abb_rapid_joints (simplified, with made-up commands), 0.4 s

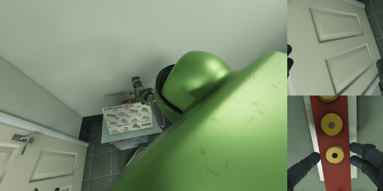R joints 34 36 34 5 -109 3, 498 -486 68, 4 2 -100, 79 -62 2, 45, tips 0 -32 145, 12 30 147, -12 30 146. L joints 36 -13 114 2 -96 -20, 427 421 173, 68 18 -71, -68 -18 -71, 126, tips 0 75 145, 12 -74 147, -12 -74 147. Torso joints 807. Base. Head -52 55. Camera 78 -58 982, 35 -45 -82, -79 -61 0
T_ROB_R: MoveAbsJ [34.2,35.8,34.2,4.6,-108.6,2.8], v10, fine, tool0;
T_ROB_R: g_MoveTo 44.6;
T_ROB_R: Set_thumb [0.0,-31.6,145.2];
T_ROB_R: Set_index [11.5,30.0,146.5];
T_ROB_R: Set_middle [-11.5,30.1,146.2];
T_ROB_L: MoveAbsJ [35.8,-12.9,113.5,1.9,-95.8,-20.5], v10, fine, tool0;
T_ROB_L: g_MoveTo 126.1;
T_ROB_L: Set_thumb [0.0,75.2,145.4];
T_ROB_L: Set_index [11.5,-74.1,146.5];
T_ROB_L: Set_middle [-11.5,-74.1,146.5];
Set_torso [806.8];
Set_base [0.0,0.0,0.0];
Set_head [-52.1,54.9];

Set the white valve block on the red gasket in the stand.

T_ROB_R: g_MoveTo 61.0;
T_ROB_R: Set_thumb [0.0,-40.4,145.2];
T_ROB_R: Set_index [11.5,38.4,146.5];
T_ROB_R: Set_middle [-11.5,38.4,146.2];
Set_head [-52.0,55.0];
